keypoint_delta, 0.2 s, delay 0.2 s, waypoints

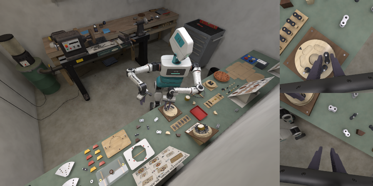R 18 1066 698, 0 100 0, -60 0 -80, 30. L 292 1182 694, -5 97 -24, -98 0 21, 30. Base. Camera 2095, -1 79 61, 100 1 0

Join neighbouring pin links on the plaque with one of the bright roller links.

R500500501 L520450500500500500500500500 B499500500
